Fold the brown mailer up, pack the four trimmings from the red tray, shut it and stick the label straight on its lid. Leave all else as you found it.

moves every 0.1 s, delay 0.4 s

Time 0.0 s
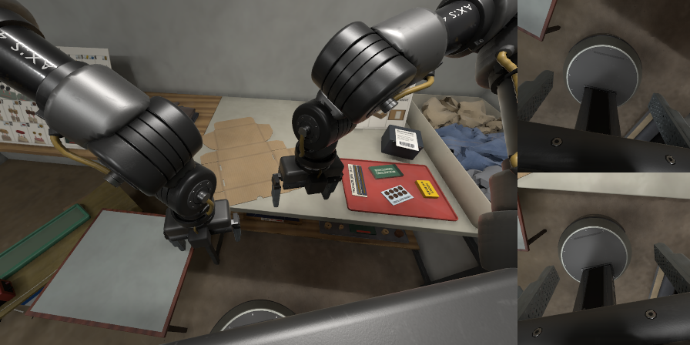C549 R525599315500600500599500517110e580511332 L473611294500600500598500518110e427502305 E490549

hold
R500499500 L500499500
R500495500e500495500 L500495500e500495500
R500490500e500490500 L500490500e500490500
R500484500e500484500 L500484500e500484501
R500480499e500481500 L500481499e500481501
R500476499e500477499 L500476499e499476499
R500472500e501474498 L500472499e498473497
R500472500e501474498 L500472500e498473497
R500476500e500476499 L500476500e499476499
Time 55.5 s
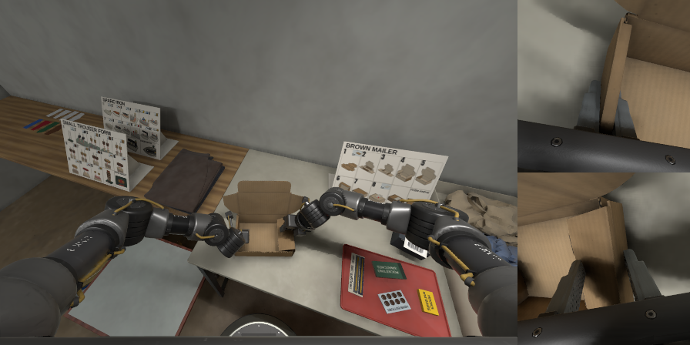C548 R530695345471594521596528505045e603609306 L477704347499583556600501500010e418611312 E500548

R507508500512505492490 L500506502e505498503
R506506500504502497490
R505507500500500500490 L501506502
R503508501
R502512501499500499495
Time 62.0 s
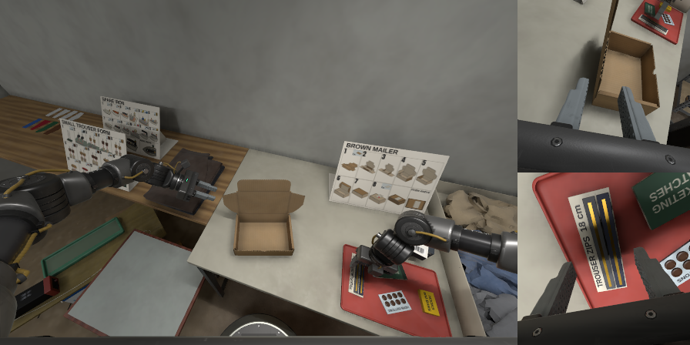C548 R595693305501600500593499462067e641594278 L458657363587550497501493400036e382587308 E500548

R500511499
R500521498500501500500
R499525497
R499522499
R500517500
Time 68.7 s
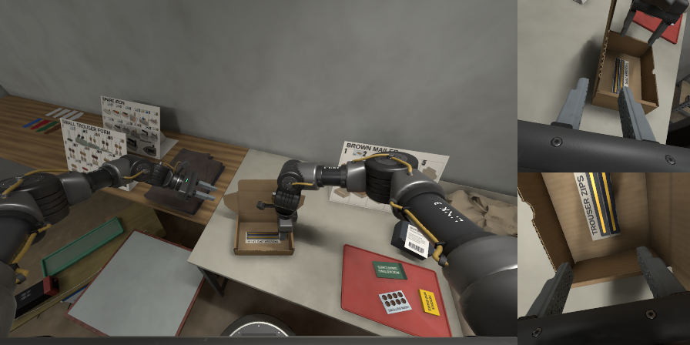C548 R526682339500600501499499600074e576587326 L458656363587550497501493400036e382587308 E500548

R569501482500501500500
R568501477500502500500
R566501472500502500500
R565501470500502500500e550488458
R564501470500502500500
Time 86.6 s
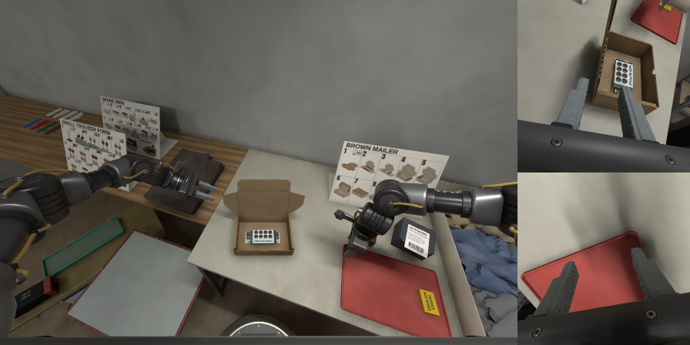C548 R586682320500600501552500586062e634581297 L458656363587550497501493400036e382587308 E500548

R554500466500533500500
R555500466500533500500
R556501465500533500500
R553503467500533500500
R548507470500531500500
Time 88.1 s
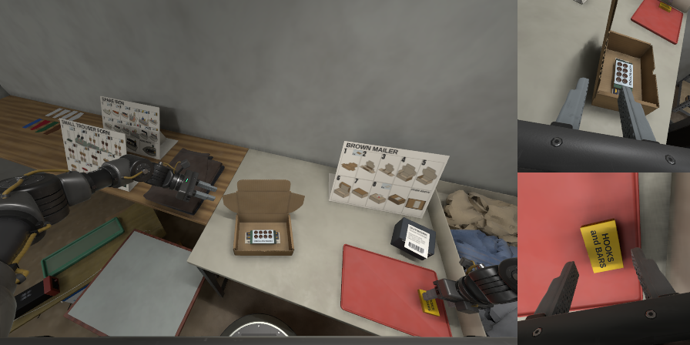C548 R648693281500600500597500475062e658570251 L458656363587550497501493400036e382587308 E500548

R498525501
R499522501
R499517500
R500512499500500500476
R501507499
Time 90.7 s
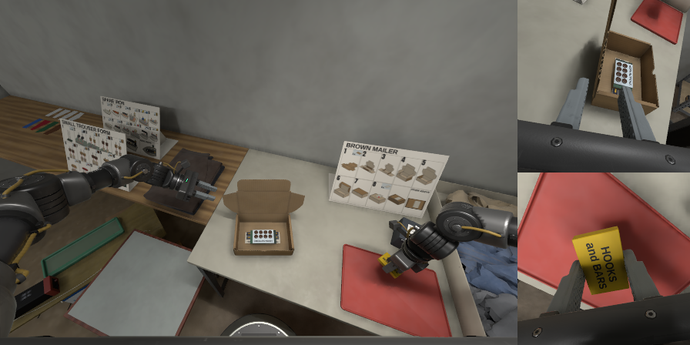C548 R611680306500600500584500554044e650575275 L458656363587550497501493400036e382587309 E500548

R444499535500465500500e452504547
R444499533500467500500e449501544
R442500527501474500500e448504538
R440500521501482500500e447505533
R437500513501491500500
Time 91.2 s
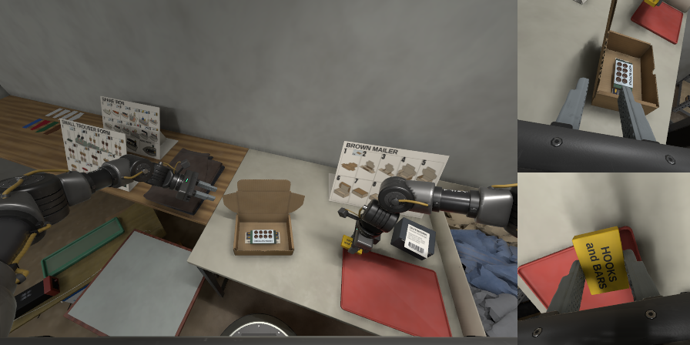C548 R583680324500600500540500592044e631581300 L458656363587550497501493400036e382587308 E500548

R435499508500497500500
R434500504
R434500504
R434500504
R434501504
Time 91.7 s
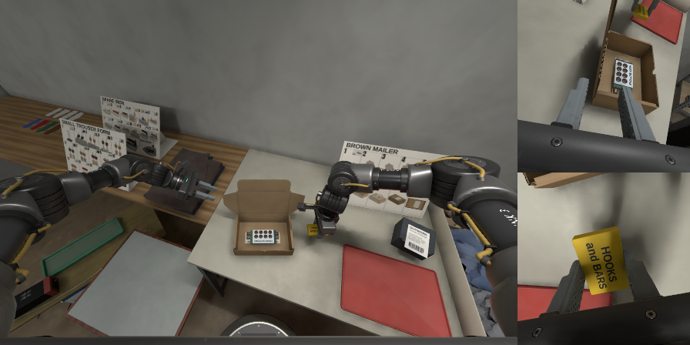C548 R553680337500600500500500600044e605583319 L458656363587550497501493400036e382587308 E500548

R438506504e437504504
R444513503
R465529502
R485542500
R499539500
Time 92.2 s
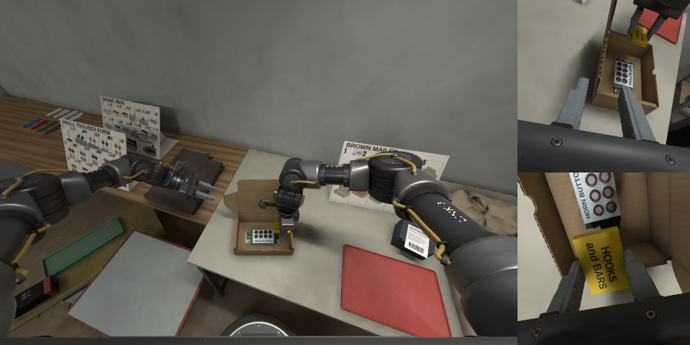C548 R521680339500600500500500600044e574587326 L458656363587550497501493400036e382587308 E500548

R503526501
R502515501
R501510500501500500515
R500504500500500500514
R501501500500500500500
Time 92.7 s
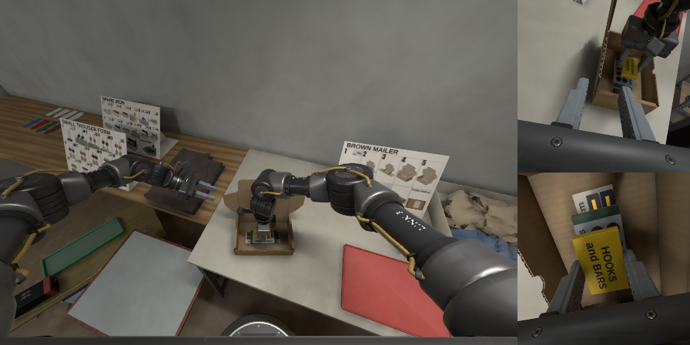C548 R505694340500600500500500600044e555595322 L458656363587550497501493400036e382587308 E500548

R501500500
R501496500
R502478500
R504457500500500501477
R513449500500500505500e540472515
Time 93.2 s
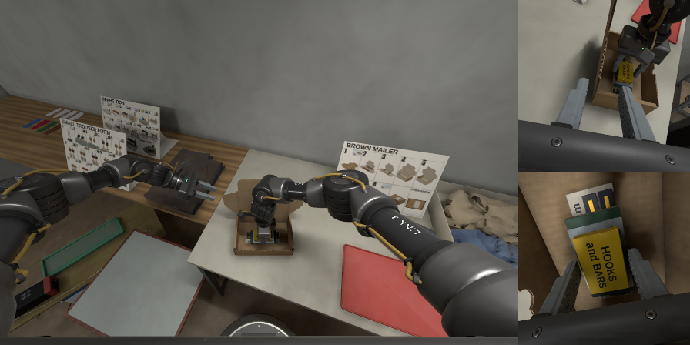C548 R505699340500600500500500600058e554598321 L458656363587550497501493400036e382587309 E500548

R524456499500500509500e557475511
R537466500500500515500
R544473499499500519500
R549476499499500521500
R548477499499499521500
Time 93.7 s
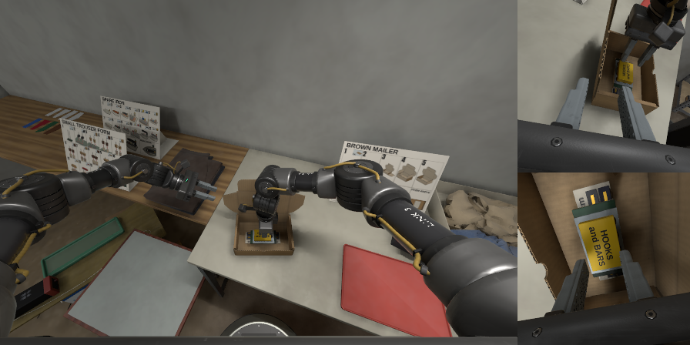C548 R507685340497600501500499600035e562591325 L458656363587550497501493400036e382587308 E500548

R548476499500499522500
R548475500500500522500
R547476503499500523500
R544476510499500524500
R533481526497501526500e525497477
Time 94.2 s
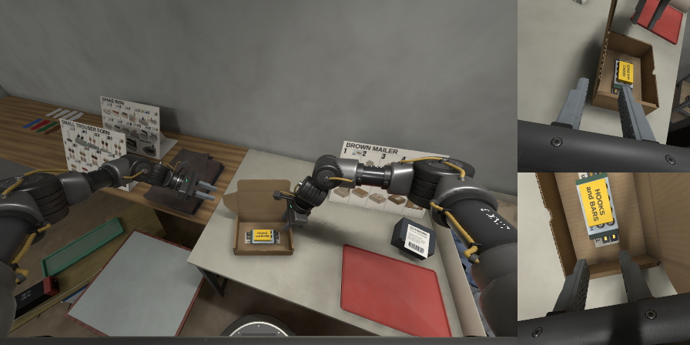C548 R527671340468595500500500600035e603586319 L458656363587550497501493400036e381587308 E500548

R519485542496501527500e499503499
R507490553495501527500
R502493553495501524500
R499496535497501515500
R499497513499500506500
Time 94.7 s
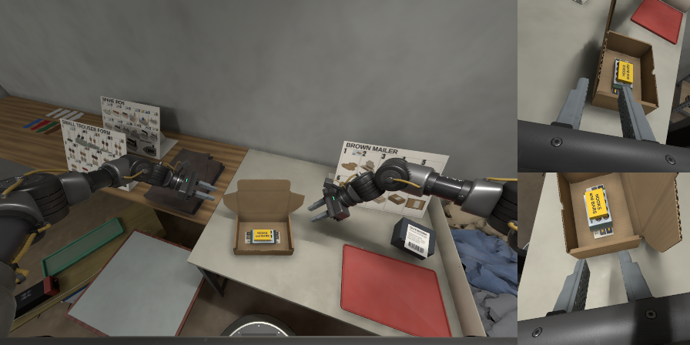C548 R548659345434575499500501600035e631583300 L458656363587550497501493400036e381587309 E500548

hold
R501499498
hold
R500501501
R491506501499500500495 L508506502500500500495
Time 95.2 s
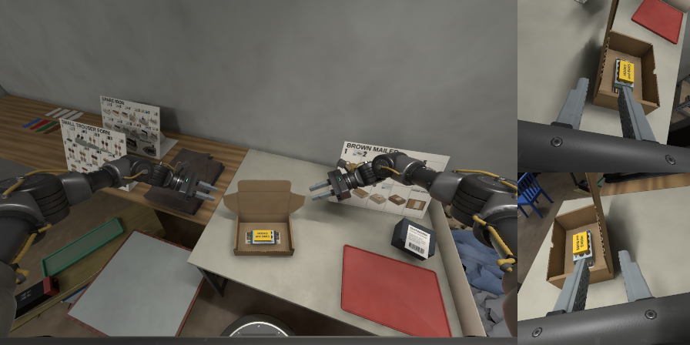C548 R551657363413550496500508600035e620587307 L458657362587550497501493400036e382587308 E500548

R477514500 L523514502499500500500
R467519498499500500500 L534518501
R469517499499501500495 L532517501499500500495
R480512500 L522512500
R490505500500500500495 L510506499500499500495
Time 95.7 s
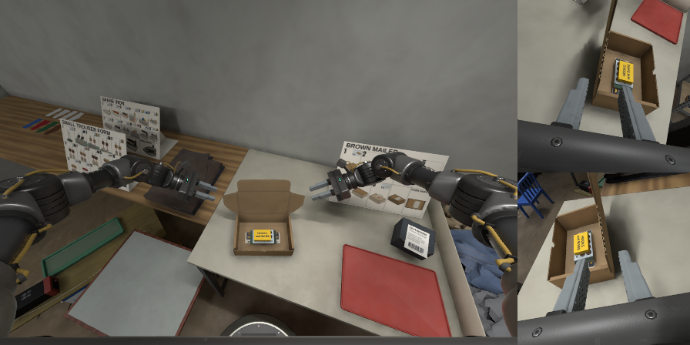C548 R550657363413550496500508600035e619587309 L459657363587550497501493400036e383588309 E500548

hold
R500499499500500500495 L499499499500500500495
hold
R501500500500500500495 L500500500500500500495
hold
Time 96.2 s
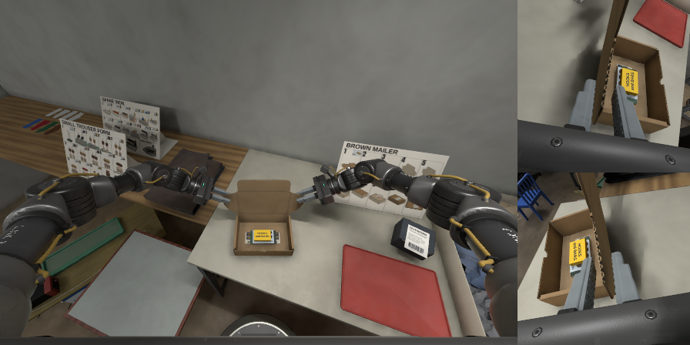C548 R538664363413549495500509600020e611594311 L471664363587549496501491400021e392594311 E500548

R500500500500500500497 L500500500500500500497
hold
R499500499500500500497 L500500500500500500497
hold
hold
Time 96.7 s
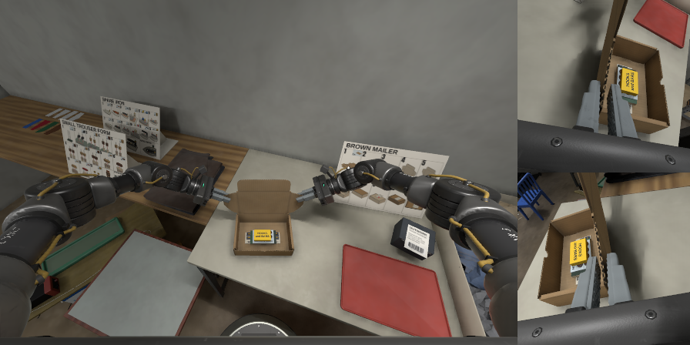C548 R538664363413549495500509600010e611594311 L471664363587549497501491400011e391594311 E500548

R500500500
hold
R500501498500506499505 L501500498500494501505e487501492
R499501495500517498500 L501500495500483502500
R498501492501528497500e543523451 L502500492501472503500
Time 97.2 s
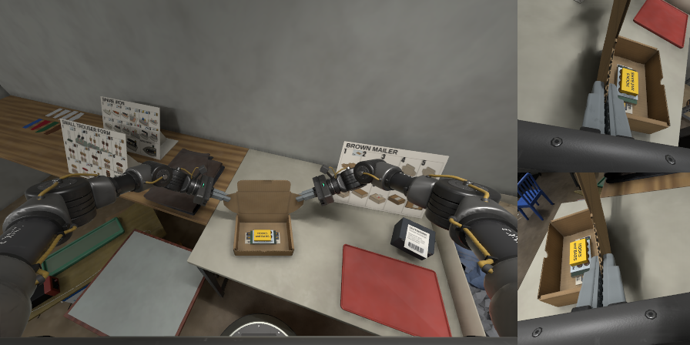C548 R538664363413549495500509600002e611594311 L471664363587549497501491400002e392594312 E500548

R497500490501536497500e539525446 L503500490501465503500
R495500490500540497500 L505499491500460503500
R494500492500542498500 L506499493499457503500
R492499494500542498500 L508499494500458502500
R491499495500543498500 L509499494501457502500e521540480
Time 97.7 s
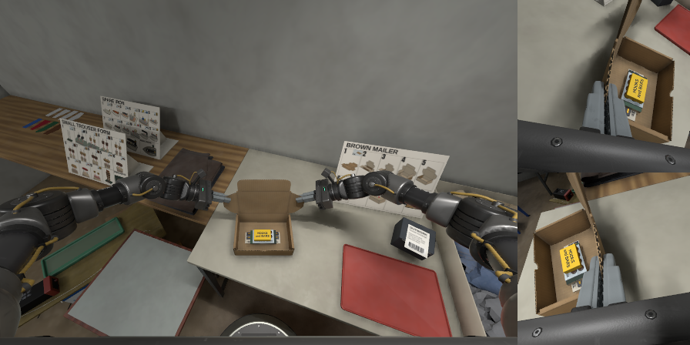C548 R538663362417553518526508596002e621598301 L471664361583552519527493404003e382596304 E500548

R492499495500539498500 L509499495501461502500e532541486
R493500496500531498500 L507500496500469502500e538540488
R494500498500525498500 L506500498500475501500e542540486
R494500499501523498500e453539487 L505500499500477501500e550538488
R494500499500522499500e442540486 L505501500500478502500e560534494
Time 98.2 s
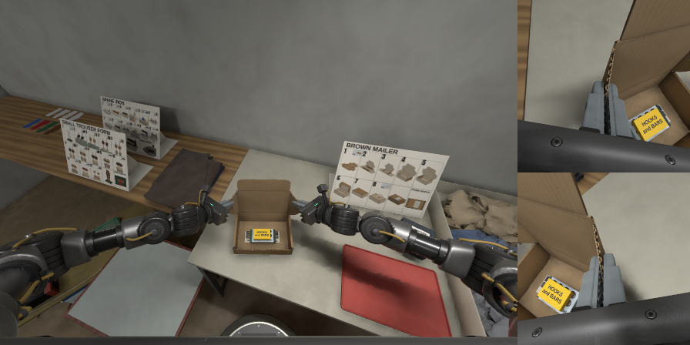C548 R535663358453556568584504554003e626613281 L474663358546556569585497447003e379612288 E500548

R495501499500521499500e433536490 L505501499500479502500e568527499
R496501500500521498500e426529497 L506500499500479502500e577526493
R497503495503517499500e437523490 L504503495503483501500e569528474
R499505488509508502500e473517475 L501505488509492498500e531524460
R500506481516501503500e502513463 L499506481517499497500e500520453
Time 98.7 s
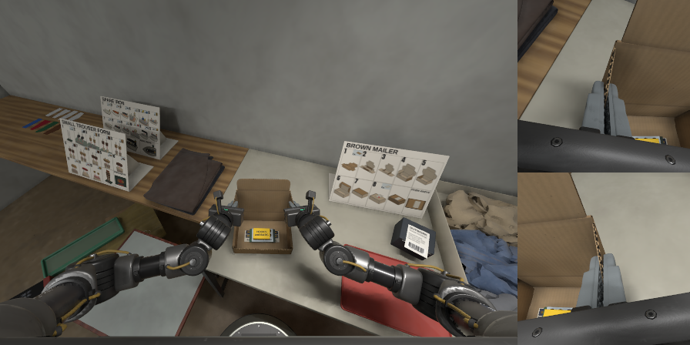C548 R532663357487557581599501515003e605632274 L477663357512557581599499486003e402631282 E500548

R501508477522499503500 L499507476522501497500e493516450
R500511475521500502500 L499510475521500498500e500514451
R500515476515501501500 L500515476515500499500e504511456
R500520478507501501500e495507470 L500519478508500500500e505508466
R501524480e495506471 L500523480
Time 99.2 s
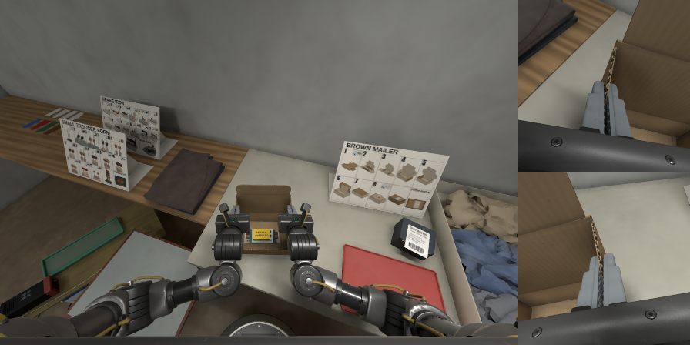C548 R531664352500545590600503499003e585643265 L478665352499545590600498502003e423642270 E500548

R501525483499500501505 L500524483
R501526486499500501505 L500525486
R501527489 L500526488
R501527491498500501500 L500526491
R501523494 L500523494
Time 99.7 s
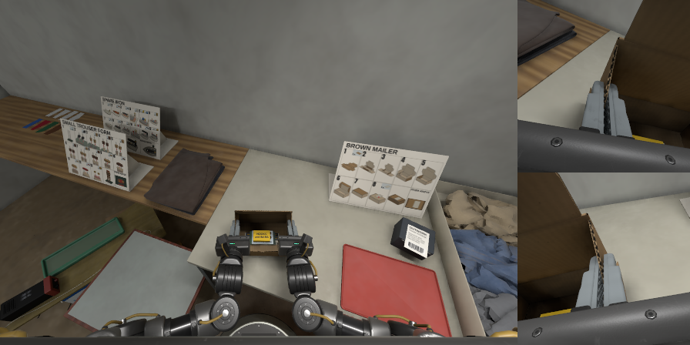C548 R531672341500526597600504499004e585646251 L479673341499526597600497502003e424647251 E500548

R501519497 L500519497
R501514499 L500513498
R501508500 L499507500
hold
L499501501499499499500
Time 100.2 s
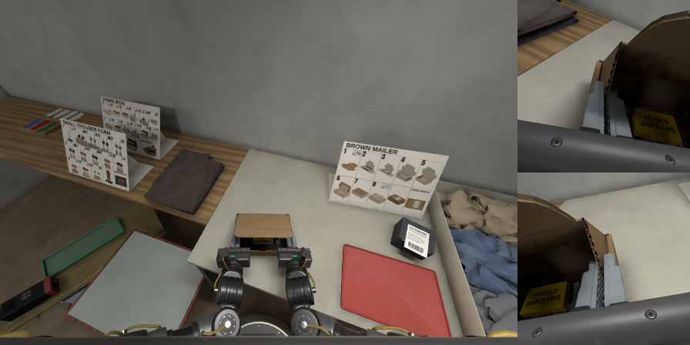C548 R531683336500526596600503499004e583647245 L479684336499526597600497502003e426648246 E500548

hold
hold
L499501501499499500519
hold
hold
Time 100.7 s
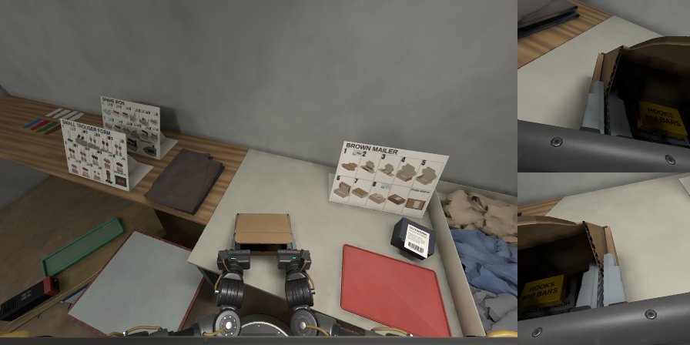C548 R530686335500527596600504499003e582647245 L479686335499527596600496502003e427648245 E500548

L500500501
R501501501500500501505
hold
L501499498
L501495484
L499489468500502500500e491501471
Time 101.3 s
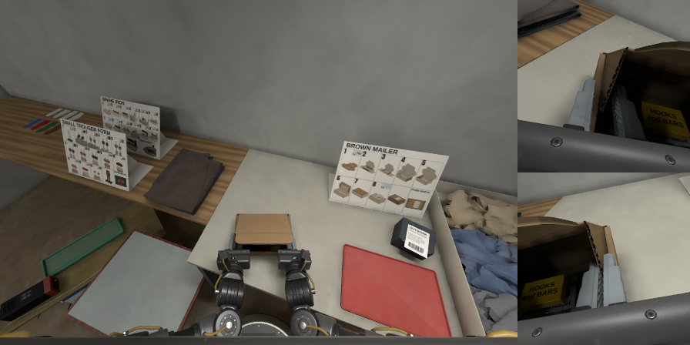C548 R531686335500527596600504499003e583647244 L478686335499528596600496503022e427648245 E500548

L491486469497510501500
L480485481494521503500
R499500500 L471485497492530505500
L468485504490535506495
L473486509489537506500
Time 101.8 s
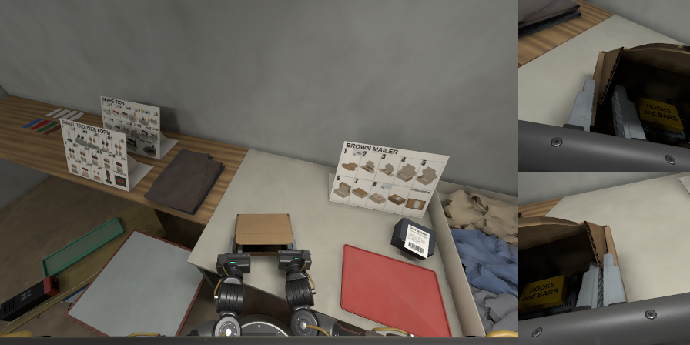C548 R531686335500527596600504499002e583647244 L479684329499528596600496502022e426648240 E500548

R500501500500500500500 L483487511489538507500
L498490515488538509495e449434567
L509492519488538511500e476443573
L515493525487538512497
L517494526487537512500
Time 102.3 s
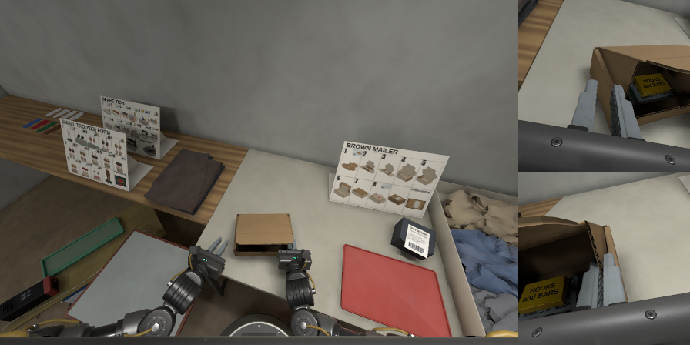C548 R531686335500527596600504499002e583647244 L467676326541542581589501455017e382631250 E500548

L520494526487536512497
R501500501499500500519 L525496524488533511500
L536500523490529510500
L545507519492523508500
R500500500 L537513509494515505500
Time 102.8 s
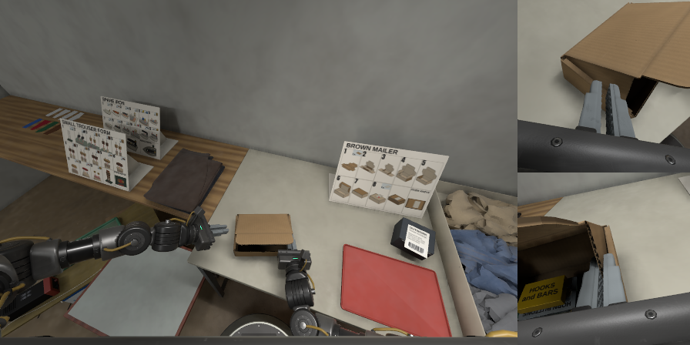C548 R531686335500527596600504499002e583647244 L471672336569563534545499411007e371606284 E500548

R499500498 L524517499497508503500
R499494483 L507513495
R499489467501499500510 L502507496
R502486466506492497500
R509487477512484493500
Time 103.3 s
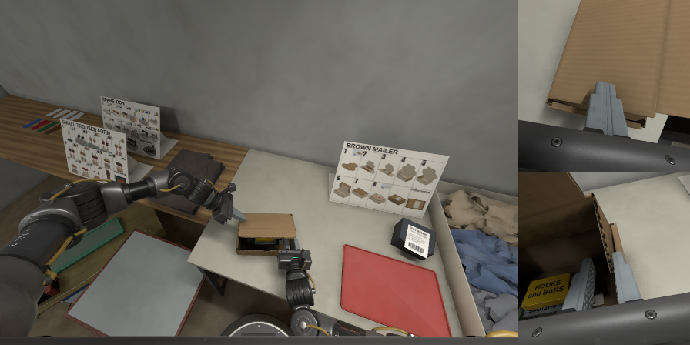C548 R531686335500528596600504499022e582647244 L488674345566575492502488401000e398598313 E500548

R514489489517476489500
R515492495519472488500
R515492497520469487500
R513492495520468486500 L500501500500500500500
R510490496520469487500
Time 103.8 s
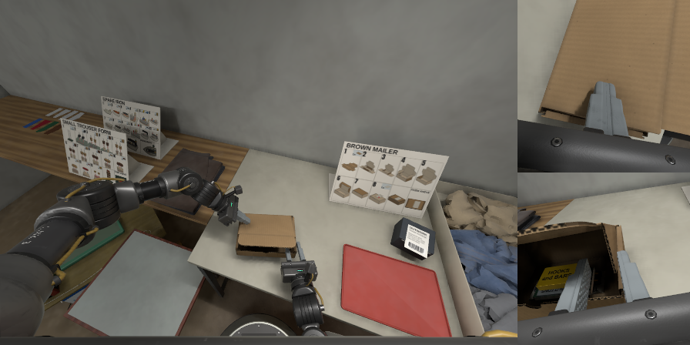C548 R532681324491521597600499509032e592645238 L490677345565576490500487401000e403599314 E500548

R508489498521469487500
R504488499521468490500
R500488500521467493500
R497487500521466495500
R495486501521466496500
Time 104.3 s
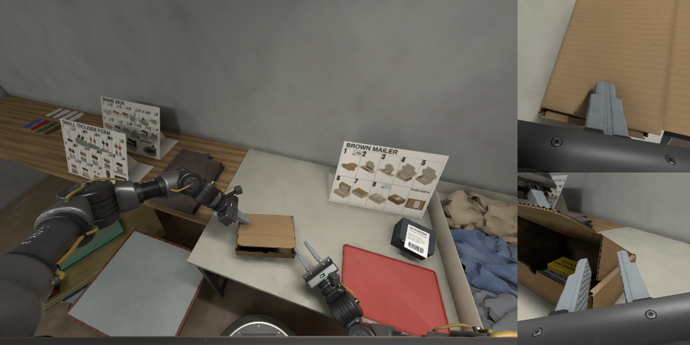C548 R538677321446497584580468551032e616634248 L490677344564576490500487401000e402599314 E500548

R494486501520466496500
R493486502521466496500
R494487502521466495500
R495488502520468495500
R498491502514478497500
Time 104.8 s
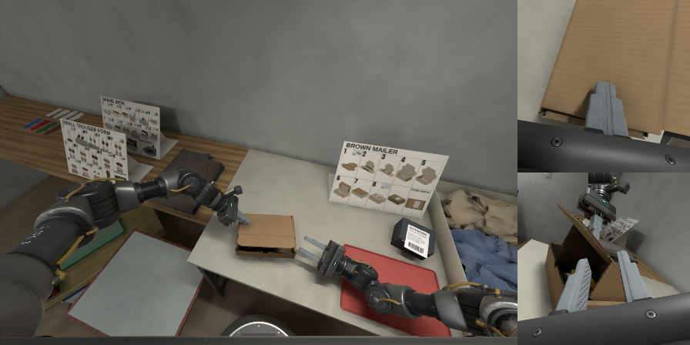C548 R538671321409483538540438568032e622624266 L490677344564576490500487401000e402599314 E500548

R499496501506490499500
hold
hold
hold
hold
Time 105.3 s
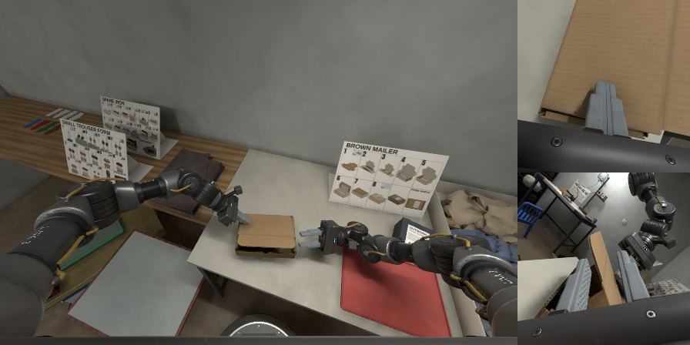C548 R536665321403486482502416555032e615616290 L490677344564576490500487401000e402599314 E500548

hold
R499499501
hold
hold
hold
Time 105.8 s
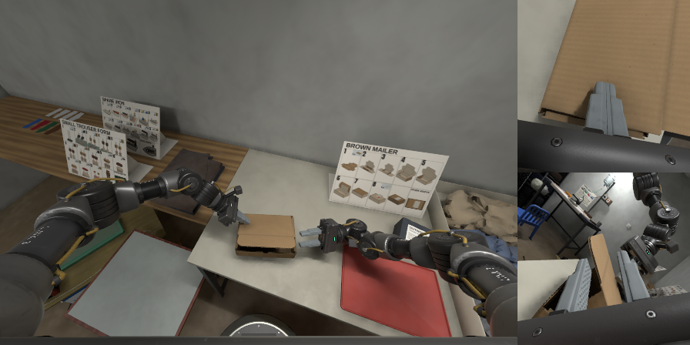C548 R536665321403486480501416554032e615615291 L490677344564576490500487401000e402599314 E500548

R493501495501501500503
R486501490503502500500
R481501487503503500500
R483501489503503499465e498497505
R489501492e497499505
